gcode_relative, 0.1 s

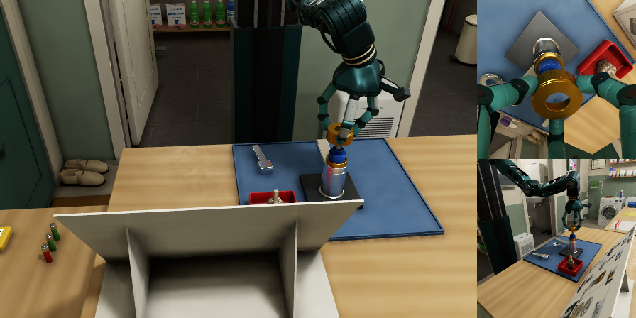R 616 -1 1068, 2 -15 -99, 14 -98 15, 46, tips 0 -31 152, 27 16 152, -28 16 152. Base. Camera 1336 -332 1546, -80 13 -58, 16 99 0

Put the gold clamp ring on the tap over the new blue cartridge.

G91 G1 X-0.4 Y0.3 Z-5.6 A0.2 B0.1 C5.2 S31.2
